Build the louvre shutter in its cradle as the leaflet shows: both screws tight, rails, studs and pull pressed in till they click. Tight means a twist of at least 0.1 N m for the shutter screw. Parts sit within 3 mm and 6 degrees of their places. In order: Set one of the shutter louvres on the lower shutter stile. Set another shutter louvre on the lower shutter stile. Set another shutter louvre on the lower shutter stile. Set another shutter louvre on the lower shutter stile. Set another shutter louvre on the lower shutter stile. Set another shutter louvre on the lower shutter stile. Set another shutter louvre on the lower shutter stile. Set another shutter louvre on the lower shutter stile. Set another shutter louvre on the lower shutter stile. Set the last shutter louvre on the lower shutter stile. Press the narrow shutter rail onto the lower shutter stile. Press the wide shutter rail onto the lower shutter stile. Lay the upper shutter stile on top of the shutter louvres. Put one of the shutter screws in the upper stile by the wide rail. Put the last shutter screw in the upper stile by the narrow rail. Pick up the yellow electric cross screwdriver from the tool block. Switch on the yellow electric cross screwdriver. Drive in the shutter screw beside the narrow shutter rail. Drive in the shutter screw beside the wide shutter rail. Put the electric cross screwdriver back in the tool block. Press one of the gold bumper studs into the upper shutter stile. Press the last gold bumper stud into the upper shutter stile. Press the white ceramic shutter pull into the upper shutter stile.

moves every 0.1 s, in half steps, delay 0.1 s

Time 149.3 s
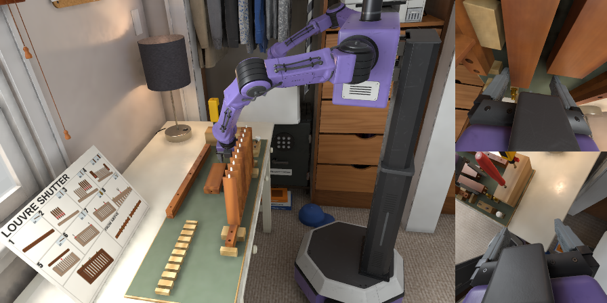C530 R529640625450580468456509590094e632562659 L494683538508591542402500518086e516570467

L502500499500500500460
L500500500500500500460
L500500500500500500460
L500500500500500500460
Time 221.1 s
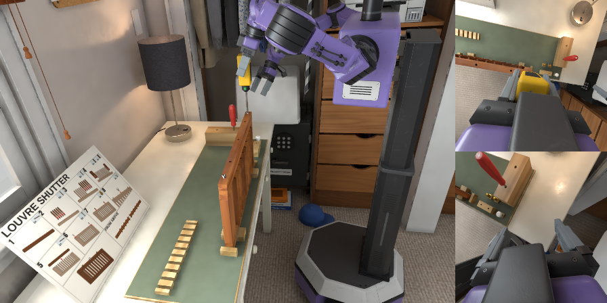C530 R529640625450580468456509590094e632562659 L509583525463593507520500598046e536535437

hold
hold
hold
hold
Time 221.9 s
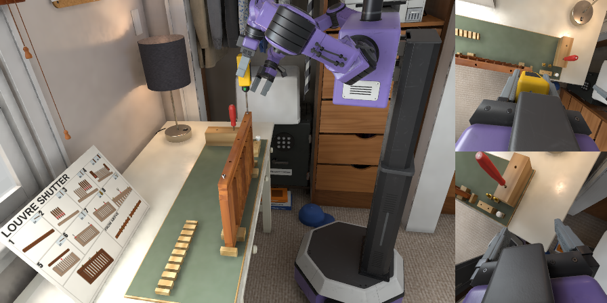C530 R529640625450580468456509590094e632562659 L509584525463593507520500598046e536535437

hold
hold
hold
hold
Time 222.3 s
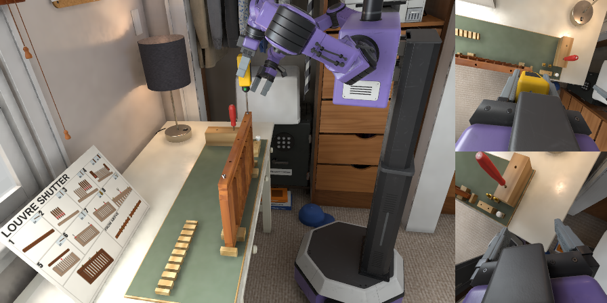C530 R529640625450580468456509590094e632562659 L509584525463593507520500598046e536535437

hold
hold
hold
L497508499
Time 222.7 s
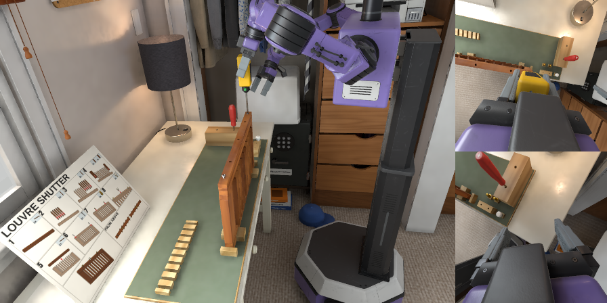C530 R529640625450580468456509590094e632562659 L509584525463593507520500598046e536535437

hold
hold
hold
hold
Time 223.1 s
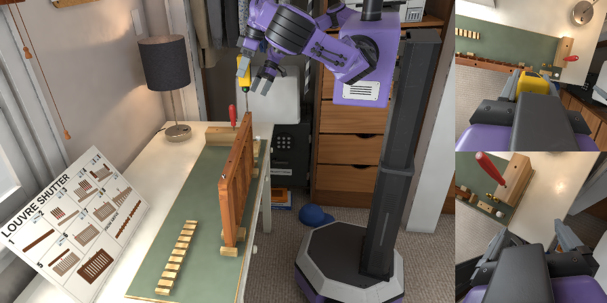C530 R529640625450580468456509590094e632562659 L509584525463593507519500598046e536535437

L500510500
hold
L499510498
hold
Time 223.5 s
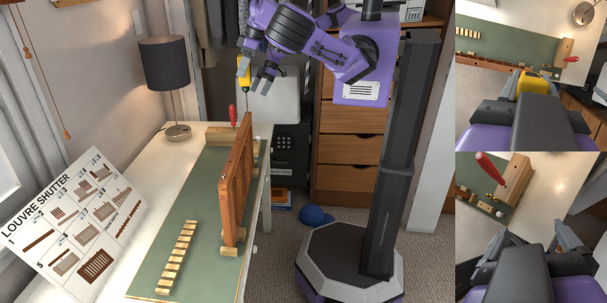C530 R530640625450580468456509590094e632562659 L509584525462592506517501598046e536534438

hold
hold
L497504499
L498500501
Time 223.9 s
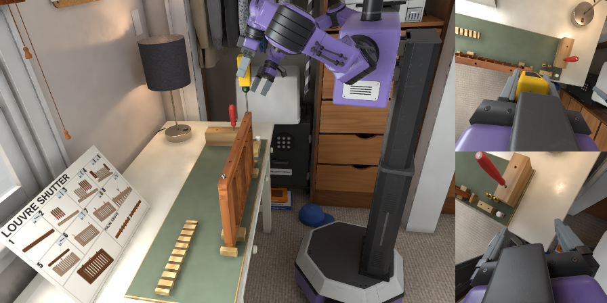C530 R529640625450580468456509590094e632562659 L509584525463593507518500598046e536534437

hold
L500500500
hold
hold
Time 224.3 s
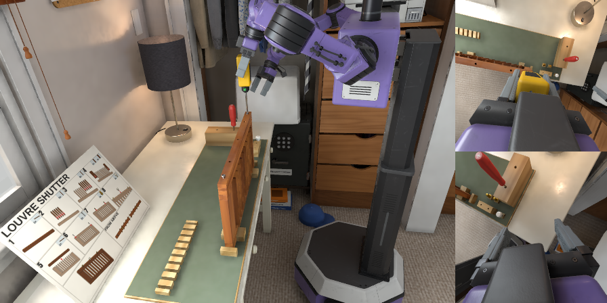C530 R529640625450580468456509590094e632562659 L509584525463593507518500598046e536534437

L500498500500502500500
L497496499500500500500
L497494499
L499490498
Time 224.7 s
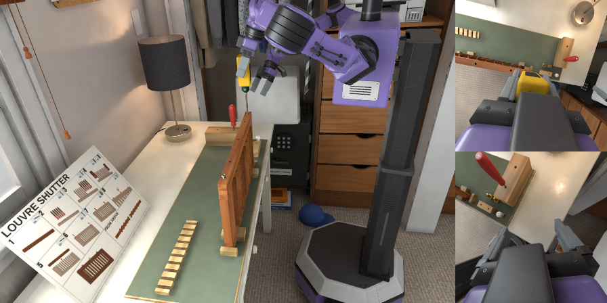C530 R529640625450580468456509590094e632562659 L508584525464593507518500598046e536534437

hold
L502490499
hold
L503492501
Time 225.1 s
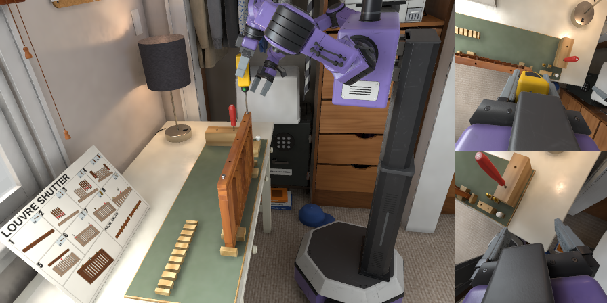C530 R529640625450580468456509590094e632562659 L508584525463593507518500598046e536534437

hold
hold
L502496499
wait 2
L499496498500502500500
hold
L502494499
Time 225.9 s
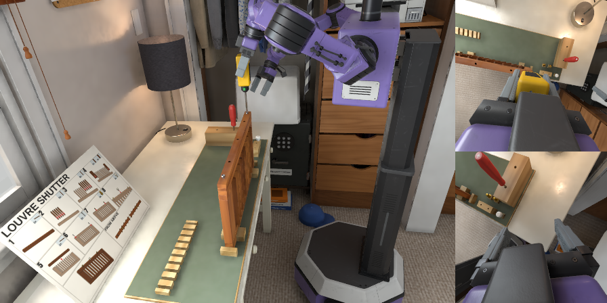C530 R529640625450580468456509590094e632562659 L508584525464593507518500598046e536534437

L502494499
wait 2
L502496499500500500500
L500498500
L499496498
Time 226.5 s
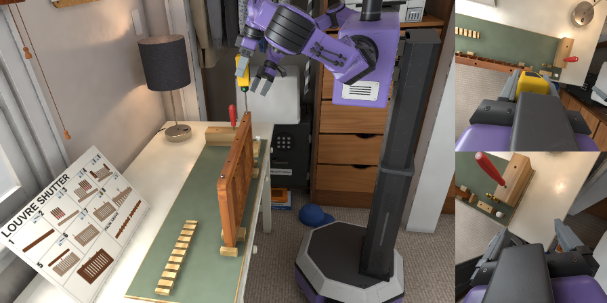C530 R529640625450580468456509590094e632562659 L508584525464593507518499598046e536534437

hold
hold
hold
hold
L502496499
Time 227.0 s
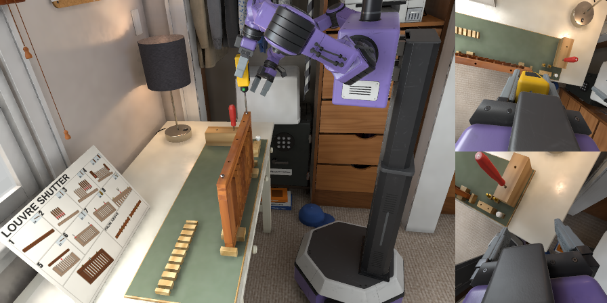C530 R529640625450580468456509590094e632562659 L507584525464593507518499598046e536535437

L500496500500502500500
hold
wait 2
L502494499
hold
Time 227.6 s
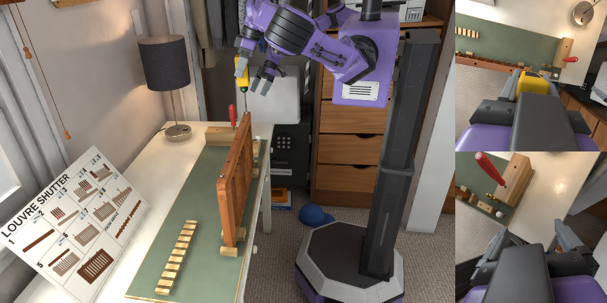C530 R529640625450580468456509590094e632562659 L507584525464593508518499598046e536535437

hold
L511494499500500504500
L518492500499496507500
L518488500
L513486500
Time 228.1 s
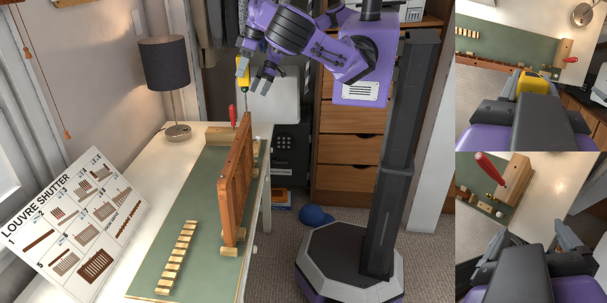C530 R529640625450580468456509590094e632562659 L509583525461592507516499599046e537534437

L506490499
hold
hold
hold
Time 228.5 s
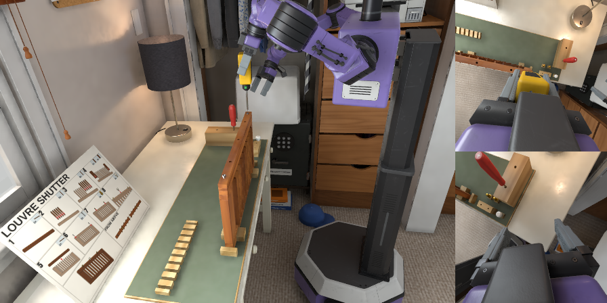C530 R529640625450580468456509590094e632562659 L509582525461592507516500599046e537533437

hold
hold
hold
L500478500
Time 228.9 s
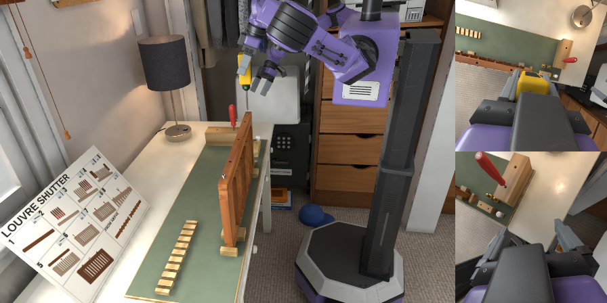C530 R529640625450580468456509590094e632562659 L509582525461592507516500599046e537533437

L500458496
L495434478e516496483
L490426451
L481434417
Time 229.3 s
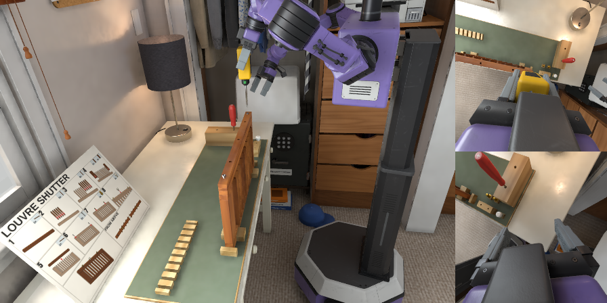C530 R529640626450580468456509590094e632562659 L509574522462592507516500599046e539533435

L472450388
L469470369
L467484361
L468492363498502501500e536608427
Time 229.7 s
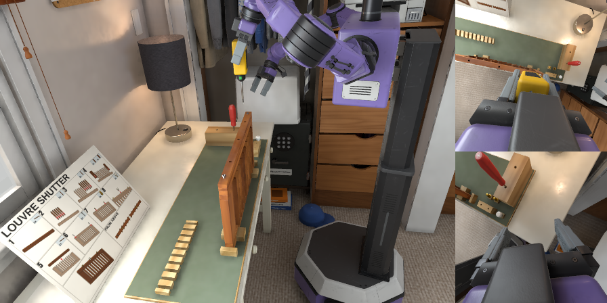C530 R529640625450580468456509590094e632562659 L504567502461592508517499599046e546543421

L468500363
L468504363
L469510360
L469512360499500498500
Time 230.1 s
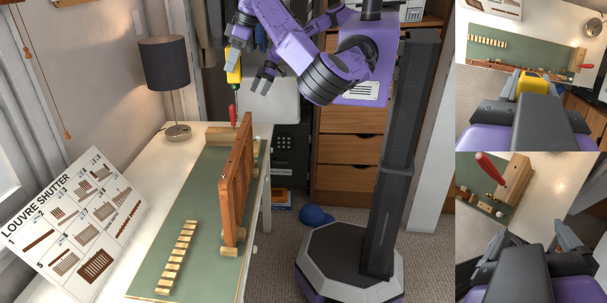C530 R529640625450580468456509590094e632562659 L498568480461592508518499598046e553562412

L471516359e549586472
L473520360
L476522361498502501500
L479520362
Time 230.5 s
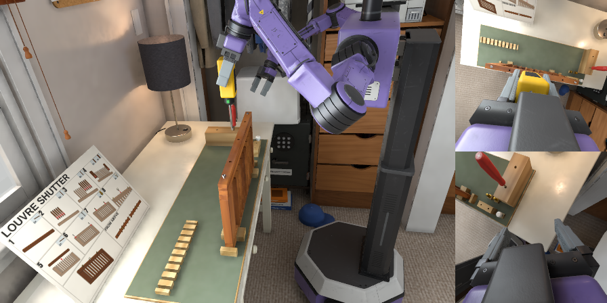C530 R529640625450580468456509590094e632562659 L494571457462592508519499598046e560575408

L480520361498502501500e544546490
L480518359e543536491
L480518364497502499500e535522493
L481516383e527514495
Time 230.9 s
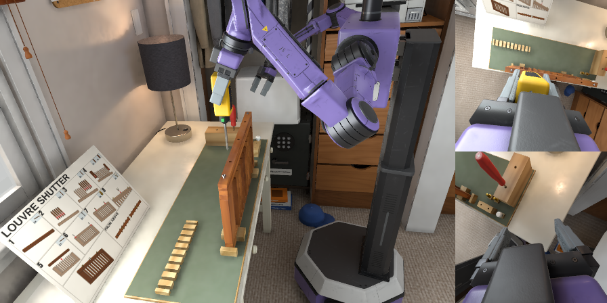C530 R529640625450580468456509590094e632562659 L490574434461592509520499598046e567582407

L483512409
L490506447
L496502475
hold
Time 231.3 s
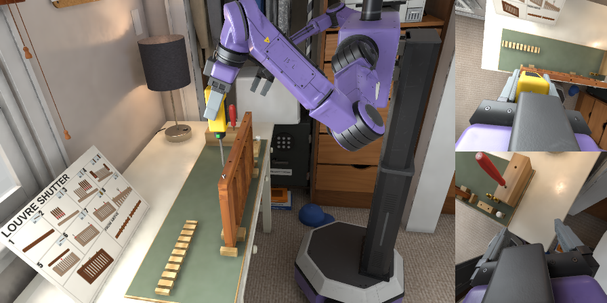C530 R529640625450580468456509590094e632561659 L488576422462592508521500598046e569583407

L502498499
hold
hold
L500508500
L498518501
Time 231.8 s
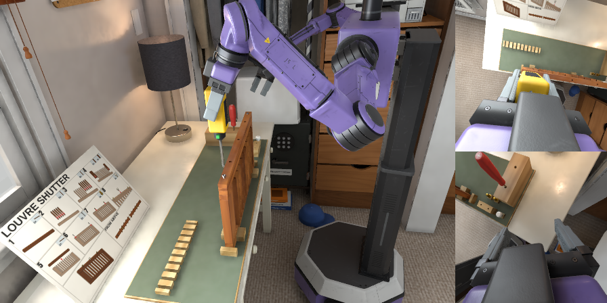C530 R529640625450580468456509590094e632561659 L488576422462592508520500598046e569584406

L498524501
L501524502
L501520502
L503518501
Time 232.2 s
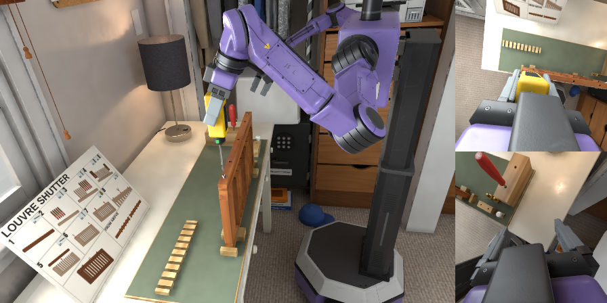C530 R529640625450580468456509590094e632561659 L488580422462592508520500598046e570586407

L501516502
L501514502
L502510499
L502508499
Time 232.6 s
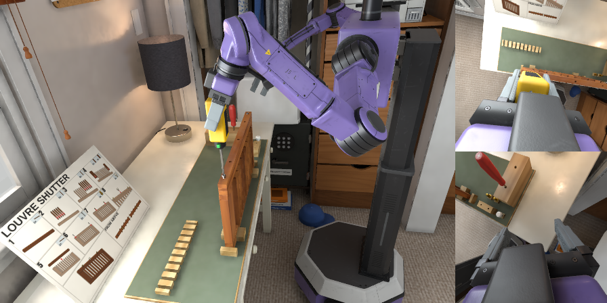C530 R529640625450580468456509590094e632561659 L488583422461592508520500598046e571588407

hold
hold
hold
L497510499
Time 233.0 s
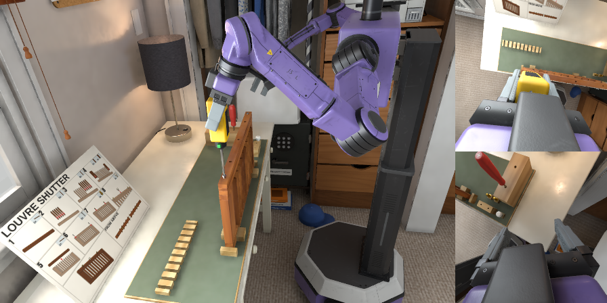C530 R529640625450580468456509590094e632561659 L488583422461592508520500598046e571588407

hold
hold
hold
L499510498
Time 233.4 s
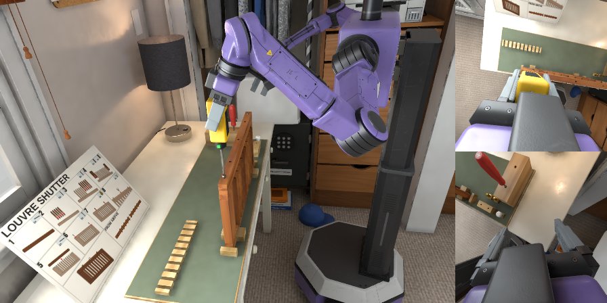C530 R529640625450580468456509590094e632561659 L488583422461592508520500598046e571588407

hold
hold
hold
L497510499
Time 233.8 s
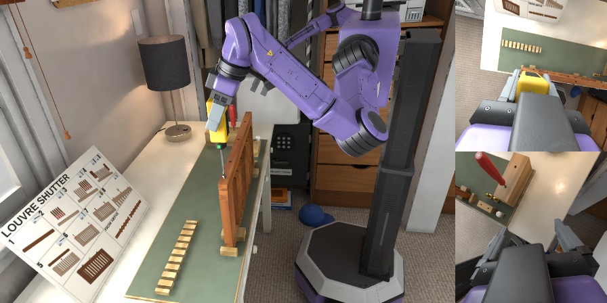C530 R529640625450580468456509590094e632561659 L488583422461592508520500598046e571588407

hold
L497510499
hold
L497512499
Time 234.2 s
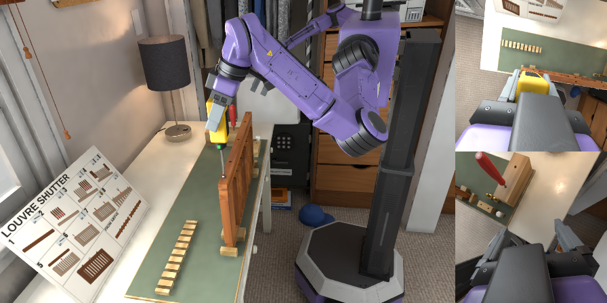C530 R529640625450580468456509590094e632561659 L488583422461592508520500598046e571588407

hold
hold
hold
hold
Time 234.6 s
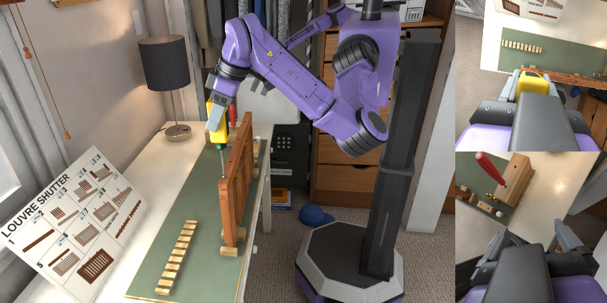C530 R530640625450580468456509590094e632561659 L488583422461592508520500598046e572588407

L499512498
hold
hold
L497512499
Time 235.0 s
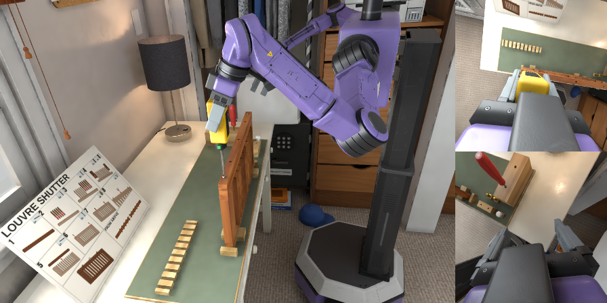C530 R529640625450580468456509590094e632561659 L488583422461592508520500598046e572589407

hold
hold
L497512499
hold
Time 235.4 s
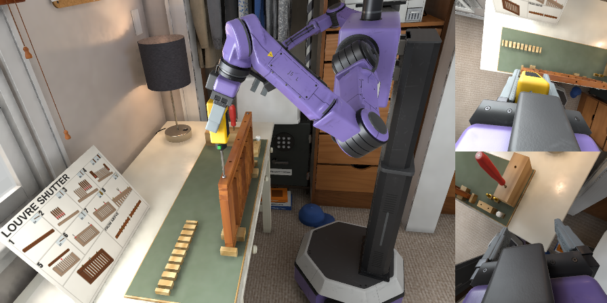C530 R529640625450580468456509590094e632561659 L488584422461592508520500598046e572589407

hold
hold
hold
hold
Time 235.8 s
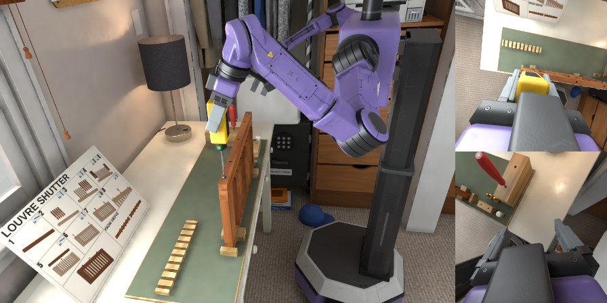C530 R529640625450580468456509590094e632561659 L488584422461592508520500598046e572589407

hold
hold
hold
L499510498
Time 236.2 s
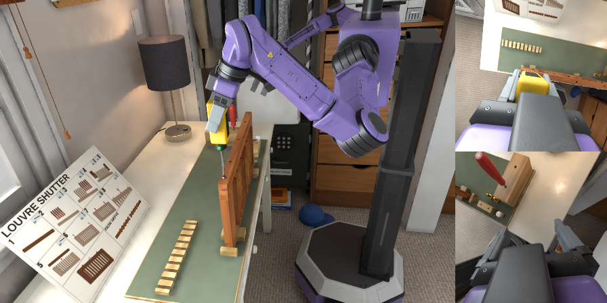C530 R529640625450580468456509590094e632561659 L488584422461592508520500598046e572589407

hold
hold
L497510499
hold
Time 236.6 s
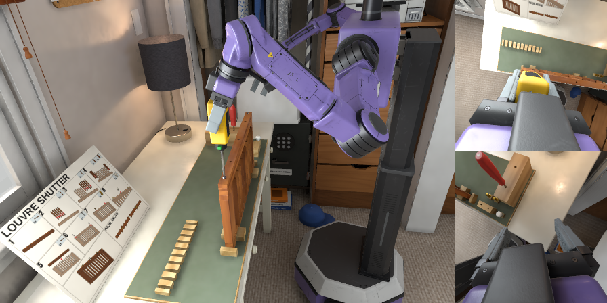C530 R529640625450580468456509590094e632561659 L488584422461592508519500598046e572589407

hold
L497506499
L498502501
L498500501
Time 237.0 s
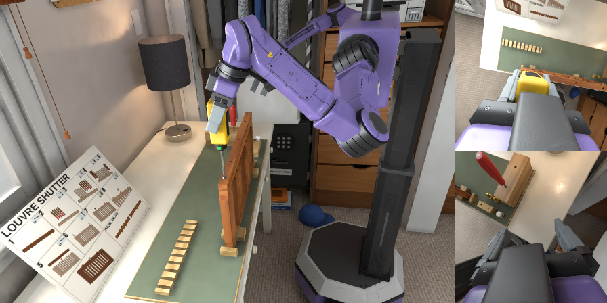C530 R529640625450580468456509590094e632561659 L488584422461592507518500598046e572589407

hold
hold
hold
L502500499500500500500
L500498500500494500500
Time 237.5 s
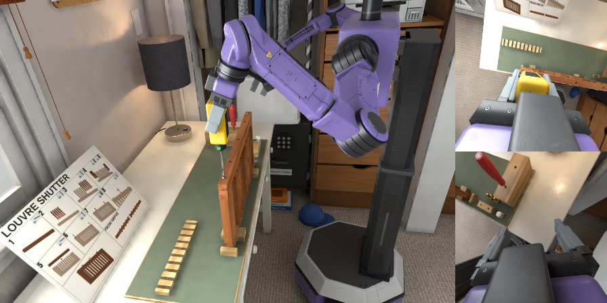C530 R529640625450580468456509590094e632561659 L488584422461592508518500598046e572588407

L500494500
L500490500
hold
hold
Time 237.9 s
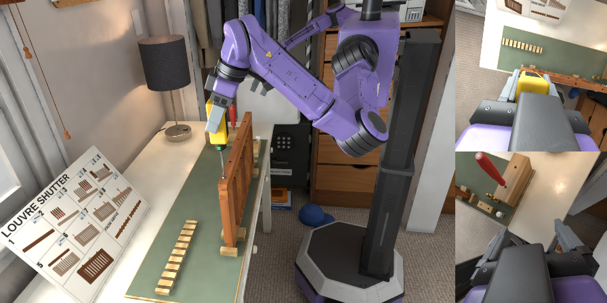C530 R529640625450580468456509590094e632561659 L488583422462592507516500599046e572588407

hold
hold
hold
L500478500
L500458504
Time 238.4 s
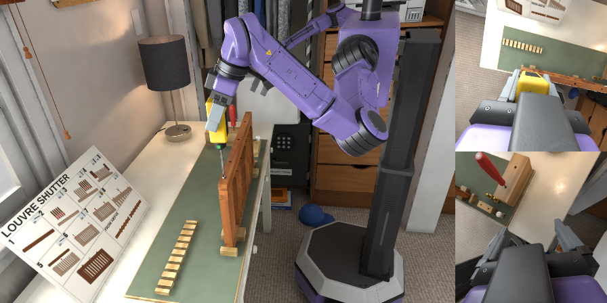C530 R529640625450580468456509590094e632561659 L488583422461592507516500599046e571587407

L497442529
L495440559
L490454596
L485472621500502500500
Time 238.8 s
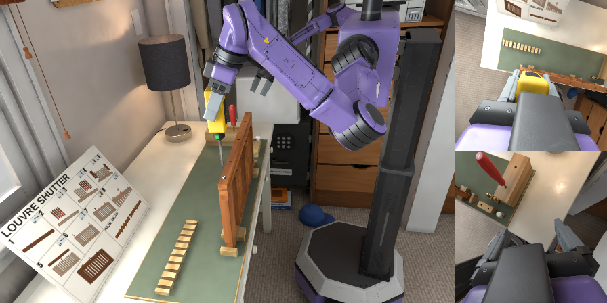C530 R529640625450580468456509590094e632561659 L487574427461592507516500599046e567579406

L484494636
L484508640
L484518640
L484524640500502500500
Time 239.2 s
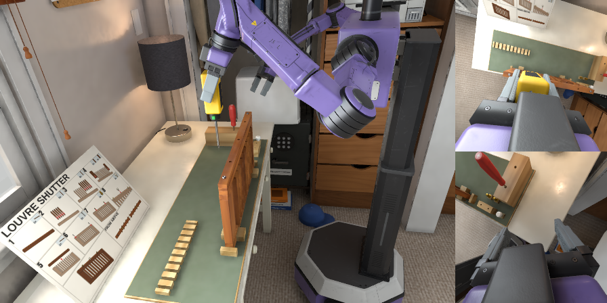C530 R529640625450581468456509590094e632561659 L484574452461592506516500599046e560572408

L486528639
L486530639
L485532637
L485534637501502502500
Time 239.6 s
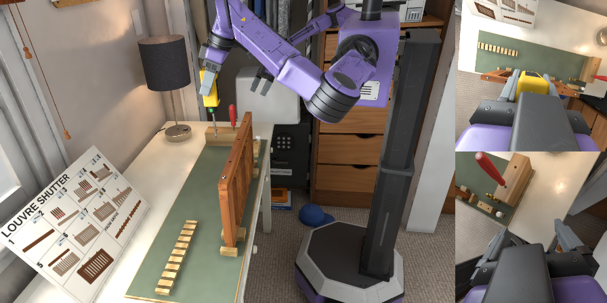C530 R529640625450581468456509590094e632561659 L481578472462592506517500599046e551563413

L484536636
L484538636
L483540634
L484540636
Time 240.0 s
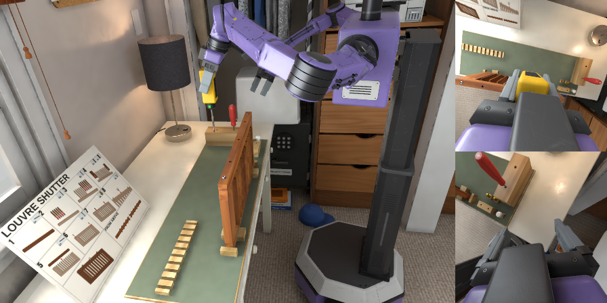C530 R529640625450581468456509590094e632561659 L478586497462592506517500598046e540553422

L485542633
L485544633
L486546632503502501500
L486548632e446482608
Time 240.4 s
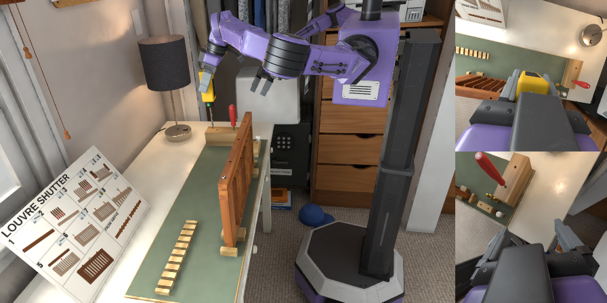C530 R529640625450581468456509590094e632561659 L475592516462592506517500598046e530545438

L488552631e451494612
L488554631501502502500e455502617
L492556629e462508620
L495558627501502502500
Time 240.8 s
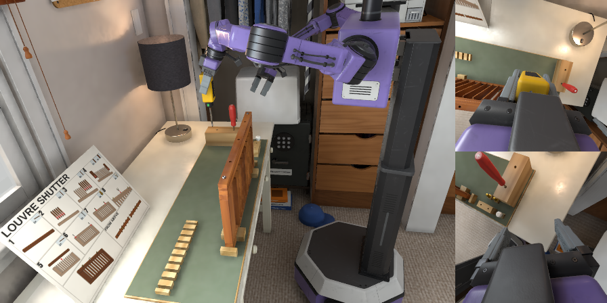C530 R529640625450580468457509590094e632562659 L473603541462592507518500598046e522545458

L500562624501502502500
L503562625
L504560627501502502500e493534624
L502556628e500546627
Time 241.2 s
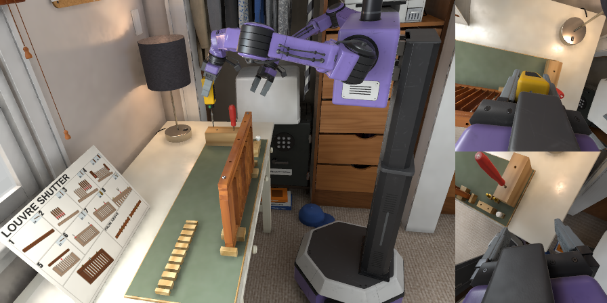C530 R529640625450581468456509590094e632562659 L473614562462592507519500598046e519548479

L501554629
L500552624
L500542606
L499532584
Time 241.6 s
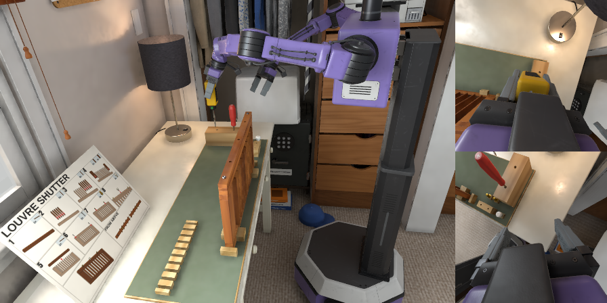C530 R529640625450581468456509590094e632562659 L473623582462592507519500598046e521556500

L499516548
L498506522501502502500
hold
hold
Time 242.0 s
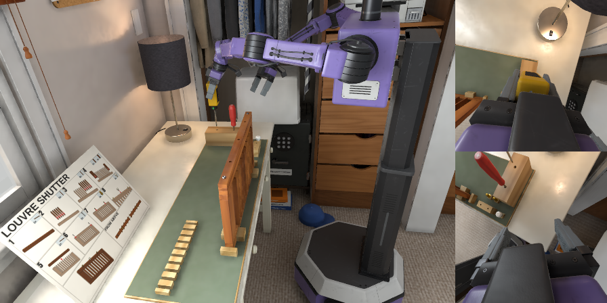C530 R529640626450580468456509590094e632562659 L473626589462592508520500598046e524559507

hold
L500496500
L500504500
L500516500
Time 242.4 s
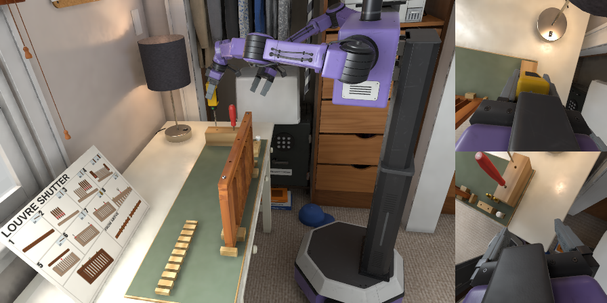C530 R529640625450580468456509590094e632562659 L473626589462592508520500598046e524559507

L502530499
L502536499e498526501
L502544499e498530501
L500552500e501532502
